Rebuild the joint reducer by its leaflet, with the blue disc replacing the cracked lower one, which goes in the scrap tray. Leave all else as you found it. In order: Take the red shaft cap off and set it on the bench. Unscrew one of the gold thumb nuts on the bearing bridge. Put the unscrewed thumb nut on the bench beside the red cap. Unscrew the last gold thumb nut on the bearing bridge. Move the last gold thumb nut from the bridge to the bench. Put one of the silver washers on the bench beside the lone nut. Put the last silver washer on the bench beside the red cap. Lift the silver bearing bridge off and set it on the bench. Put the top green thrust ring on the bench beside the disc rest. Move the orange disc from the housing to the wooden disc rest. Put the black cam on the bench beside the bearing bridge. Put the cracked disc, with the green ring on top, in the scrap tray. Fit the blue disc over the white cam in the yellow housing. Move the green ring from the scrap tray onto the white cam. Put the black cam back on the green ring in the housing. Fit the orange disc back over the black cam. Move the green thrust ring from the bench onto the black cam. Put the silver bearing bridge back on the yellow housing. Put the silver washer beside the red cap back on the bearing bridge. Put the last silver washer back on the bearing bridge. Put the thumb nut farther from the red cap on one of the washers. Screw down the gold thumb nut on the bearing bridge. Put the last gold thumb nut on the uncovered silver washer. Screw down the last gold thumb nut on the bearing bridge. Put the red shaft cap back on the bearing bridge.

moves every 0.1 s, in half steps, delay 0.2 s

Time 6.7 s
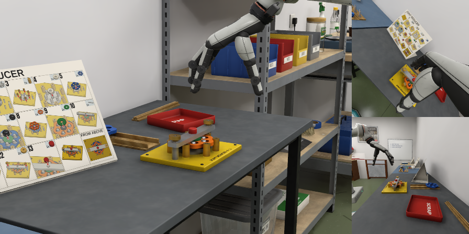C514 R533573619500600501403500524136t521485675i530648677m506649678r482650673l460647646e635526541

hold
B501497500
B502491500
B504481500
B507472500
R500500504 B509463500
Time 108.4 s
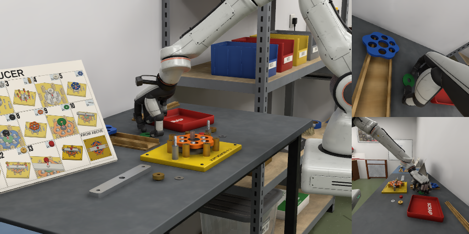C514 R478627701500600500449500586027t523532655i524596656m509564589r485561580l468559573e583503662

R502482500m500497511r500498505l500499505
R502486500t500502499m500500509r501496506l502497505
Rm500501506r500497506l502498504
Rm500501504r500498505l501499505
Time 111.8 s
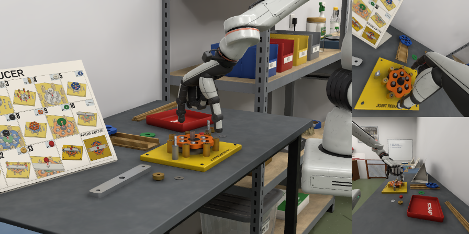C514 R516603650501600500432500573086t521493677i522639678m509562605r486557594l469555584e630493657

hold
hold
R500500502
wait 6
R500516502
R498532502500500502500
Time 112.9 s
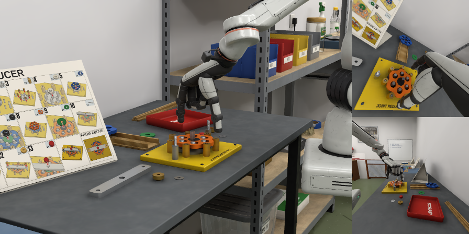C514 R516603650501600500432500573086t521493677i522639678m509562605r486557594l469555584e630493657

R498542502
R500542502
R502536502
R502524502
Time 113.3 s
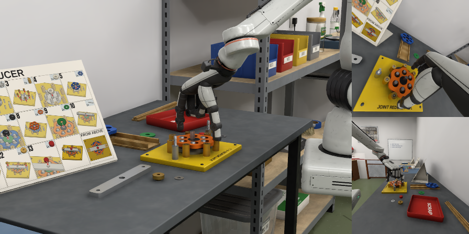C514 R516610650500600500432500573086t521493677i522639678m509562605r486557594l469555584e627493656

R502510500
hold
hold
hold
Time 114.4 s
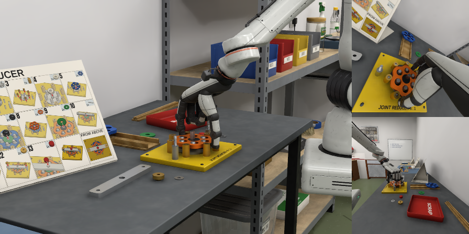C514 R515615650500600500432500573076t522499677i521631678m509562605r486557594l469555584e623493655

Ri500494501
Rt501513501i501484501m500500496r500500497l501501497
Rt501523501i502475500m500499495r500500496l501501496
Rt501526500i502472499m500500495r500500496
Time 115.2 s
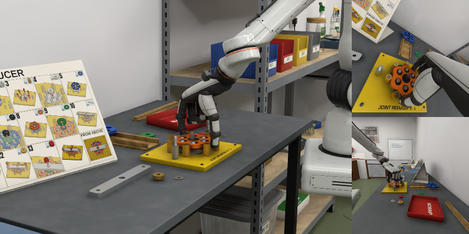C514 R516615650500600501432499573069t521504677i521628678m509562598r486557588l470557579e624493655

R502492500m500500496r499501496l500501497
R502482500m500500496r499501496l500501497
R500466500
R500452500m500501497r500502498l500501498
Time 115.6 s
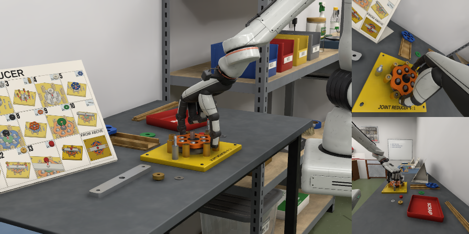C514 R516614650500600500432500573069t521505677i521628678m509562593r486558583l470558575e624493655

R498444502
R496442502m500502499r500502498
R488452507500492500500
R481472511500476500500
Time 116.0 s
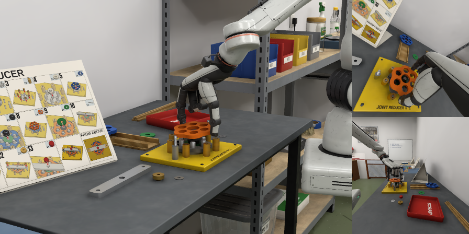C514 R515605650500600500432500573069t522504677i522626678m509563589r486560580l469560573e629493657

R473492516500466500500
R471500518500466500500
R471502518498466500500
R471502516498468502500
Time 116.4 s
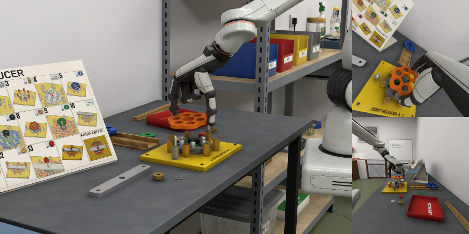C514 R511600653500600500420500560070t522504677i522626678m509564589r486561579l469560572e632493657

R471502516500468502500
R471502516500468502500
R471502516498468502500
R471502518498466502500
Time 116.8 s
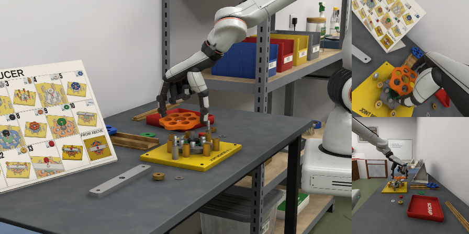C514 R504601656501600501407501538070t522504677i522626678m509564589r486561579l469560572e630493656

R471502518498468502500
R471502516498470502500
R471502516498470502500
R473504516498470502500
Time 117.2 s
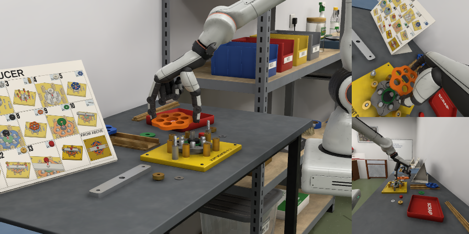C514 R498601660501600500401501514070t522504677i522626678m509564589r486561579l469560572e625493656

R473504516498472502500
R473502516498470502500
R473502516498468502500
R471502516498468502500
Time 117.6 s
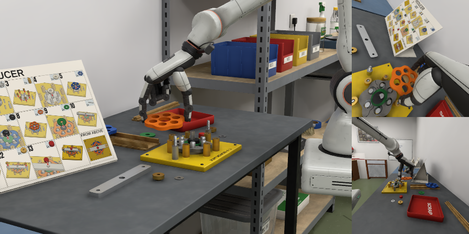C514 R492602663501600501400501492070t522504677i522626678m509564589r486561579l469560572e617493657

R469504516498468502500
R469502516498468502500
R471502516498468502500
R473504516498466500500
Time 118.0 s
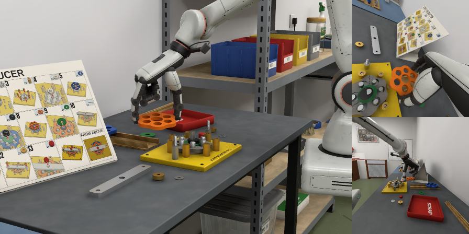C514 R485603666500600501406501467070t522504677i522626678m509564589r486561579l469560572e607495660

R473506516498464500500
R471510516498468500500
R471512518498472500500
R473514518498470500500
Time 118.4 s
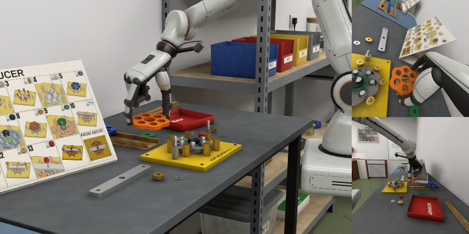C514 R478604670500600501418500443070t522504677i522626678m509564589r486561579l469560572e595498664

R473514516500468502500
R471514516500470500500
R473514516498470500500
R475512514498472500500
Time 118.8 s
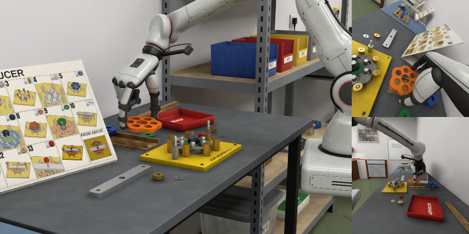C514 R472608673500600501433500426070t522504677i522626678m509564589r486561579l469560572e583505670

R481512511500478500500
R488516507500486500500
R494520504500492500500
R498512502
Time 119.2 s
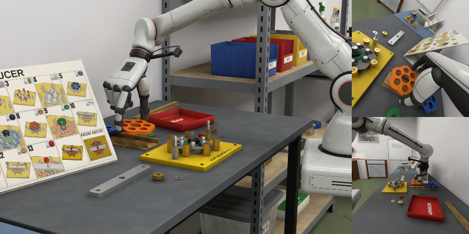C514 R466611676500600500449500414070t522504677i522626678m509564589r486561579l469560572e572513674

hold
hold
hold
hold
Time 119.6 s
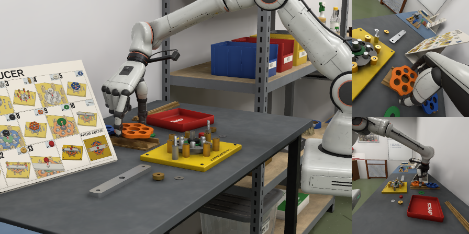C514 R466614677500600500451500413070t522504677i522626678m509564589r486561579l469560572e569515675

hold
R502496498
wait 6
R504500500
R504504502
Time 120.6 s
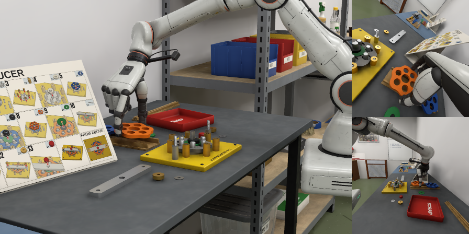C514 R466613676500600500450500413070t522504677i522626678m509564589r486561579l469560572e570515675

R502508502
R502508500
R502508500
R502506500
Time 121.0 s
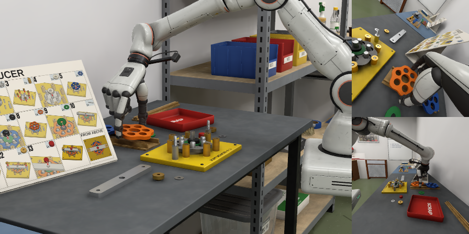C514 R466615677500600500450500413070t522504677i522626678m509564589r486561579l469560572e569515675

R502508500
R502506500
R502506502
R504508502
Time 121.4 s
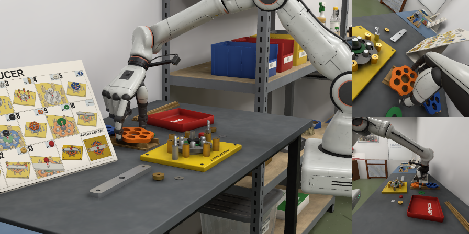C514 R466617676500600500450500413070t522504677i522626678m509564589r486561579l469560572e569516675

R504510502
R502508500
R502508500
R502498500
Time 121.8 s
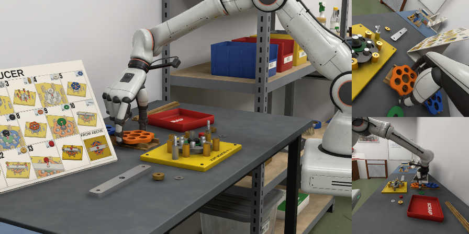C514 R466619677500600500450500413070t522504677i522626678m509564589r486561579l469560572e568516676

hold
hold
hold
hold
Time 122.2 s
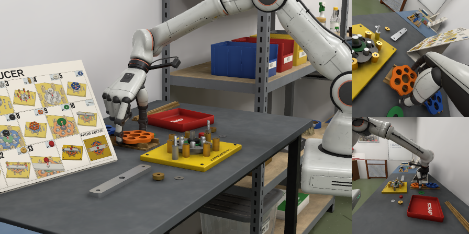C514 R466619677500600500450500413070t522504677i522626678m509564589r486561579l469560572e568516676

hold
Rt501517500i501482500
Rt500504500i500496500
Rt500499500i500501500
Rt500499500i500501500
Rt500499500i500502500
Rt500498500i500502500
Rt500494500i500508500m500499504r500499502l500499502
Rt500490500i500511500m500498509r500496505l501496504
Rt500494500m500498511r500498508l500498506
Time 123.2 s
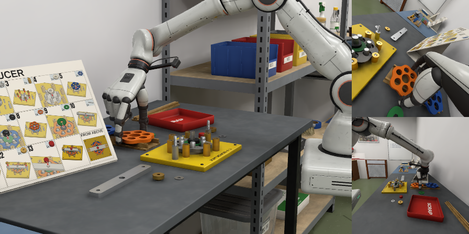C514 R466619677500600500450500413076t522500677i521630678m509564590r486561580l469560572e568516676

Rm500500508r500499505l501499504
Rm500500506r500500503l501499507
R502496500m500500504r500500503
R502494500r500500503
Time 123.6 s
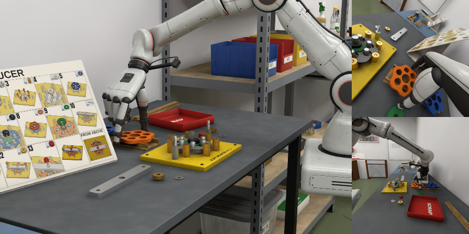C514 R466619677500600500450500413088t522492677i521640678m509562602r486558587l469557579e568516676

R502490500r500500503l500500502
R502484500m500500501r500500503
R502476500r500500503
R502470502
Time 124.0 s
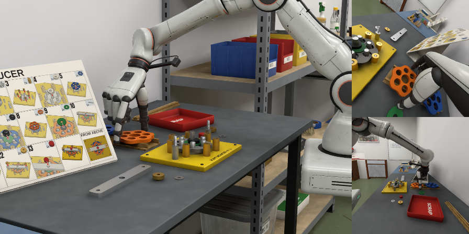C514 R466618677500600500450500413087t522492677i521640678m509562605r486558591l469555584e569516675

R502468502l501500500
R502474500
R500486500
hold
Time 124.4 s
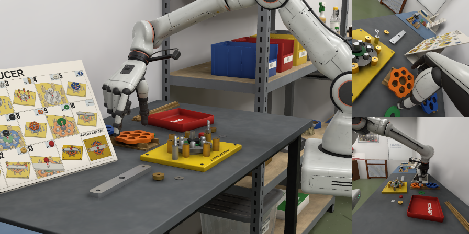C514 R466612677500600500450500413087t522492677i521640678m509562606r486558593l470555585e570514675

hold
R504498500
R506496500500502500500t500504500i500495500
R510496495500508500500t500510500i500490500
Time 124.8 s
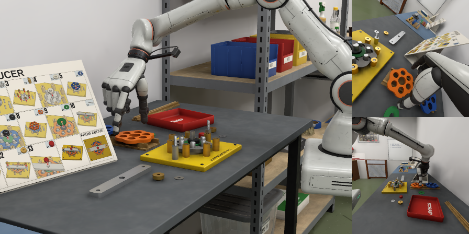C514 R466611677500600500450500413087t522492677i521640678m509562606r486558593l470555584e570514675

R516494493500518500500t500512500i500488500
R523490488500526502500t500512500i500488500
R529488486500532502500t500512500i500488500
R531488484500536500500t500511500i500488500
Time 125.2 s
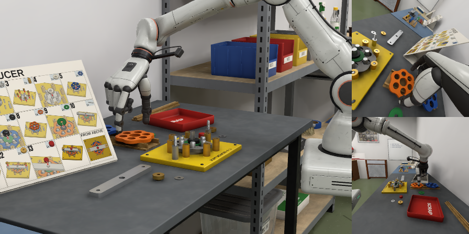C514 R468611676501600500442500418070t522504677i521628678m509562606r486558593l470555584e573512674

R531488486500536500500t500510500i500488494
R531488486500536500500t500509496i500488486
R531488486500536502500t500509490i502488480
R531488484502536500500t501510483i502490486
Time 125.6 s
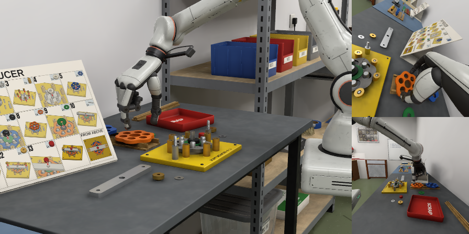C514 R475608672500600499423500437047t522518677i522610674m509562606r486558593l470555584e585503669

R531488484502534500500t500505488i501497494
R531488484502534500500t500504491i500497499
R533488484502536500500t500505494i500497500
R531488484502536500500
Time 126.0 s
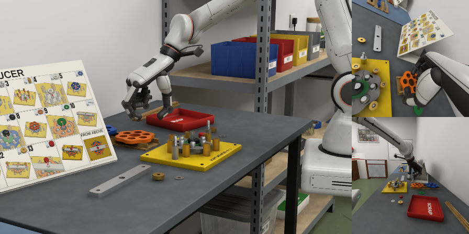C514 R481606669500600499408500460030t523529660i523599657m509562606r486558593l470555584e597497663

R531488484502536500500t501503498
R529488486500534500500t501502499
R529490486500532500500
R527490488502530498500t500503500
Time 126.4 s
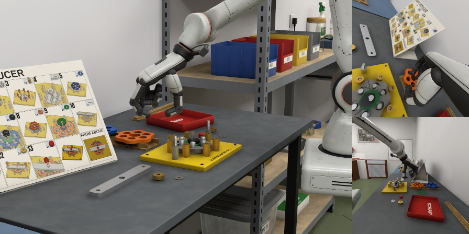C514 R487604665500600499401500487023t523534655i524596657m509562606r486558593l470555584e609494659

R525490488502530498500
R525492488502530498500
R527494488502530498500
R527494488502532498500
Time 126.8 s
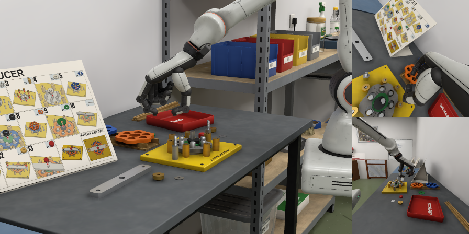C514 R493602662500600499401500511021t523537655i524596657m509562606r486558593l470555584e618493656

R527496486502532498500
R529500486502534498500
R529500488502536498500
R529502488502536498500
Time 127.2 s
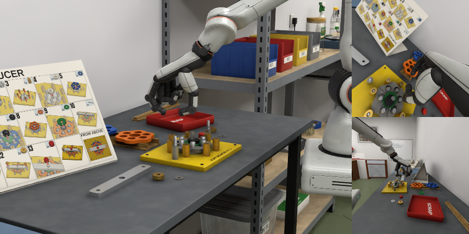C514 R499601659500600499406500534020t523537655i524596657m509562606r486558593l470555584e624493656

R529502486502536498500
R529502486502536498500
R529500486502536498500
R529500488502536498500
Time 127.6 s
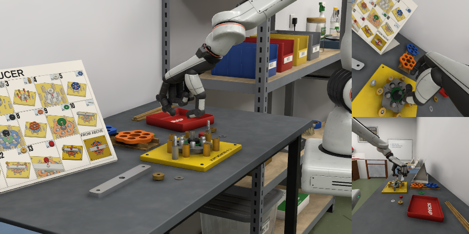C514 R505602655499600499419500559020t523537655i524596657m509562606r486558593l470555584e627493656

R529500488502536498500
R529502488500536496500
R525504488500534496500
R519510491500528496500
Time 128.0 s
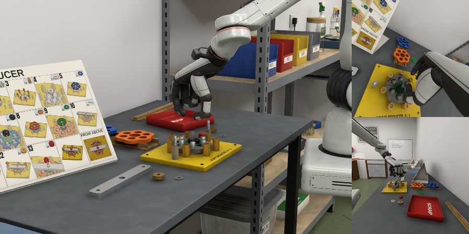C514 R511602652498600500438499579020t523537655i524596657m509562606r486558593l470555584e626493656

R512524495
R506532500500504498500
R504522502
hold
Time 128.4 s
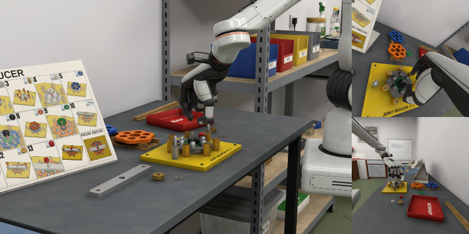C514 R514606650499600500451500587020t523537655i524596657m509562606r486558593l470555584e622493654

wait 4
R500500502
hold
hold
R502498502
hold
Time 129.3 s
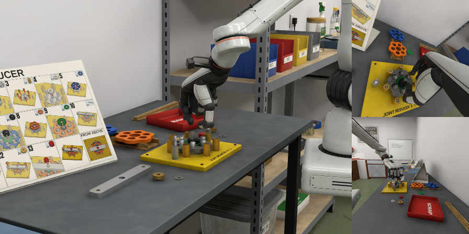C514 R515607650500600500452500588020t523537655i524596657m509562606r486558593l470555584e620493654

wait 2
R498512498
R494526496502500498500
R494536496
R496536496
R498530498
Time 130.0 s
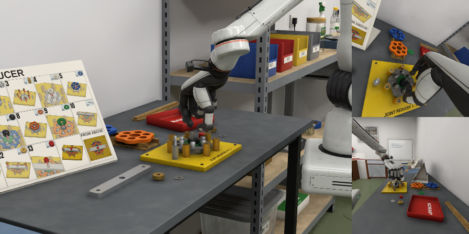C514 R514610650500600500452500588020t523537655i524596657m509562606r486558593l470555584e618493653

R500520500
R502508502
hold
hold
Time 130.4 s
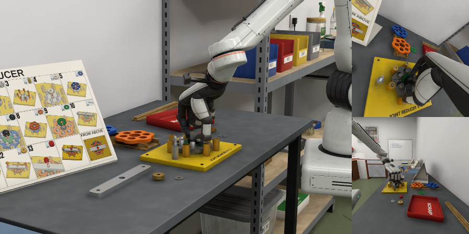C514 R513617649501600500452500588020t523537655i524596657m509562606r486558593l470555584e613494651

Rt501502500i501496500
Rt501504500i501495500
Ri501495500
Rt500503500i500495500
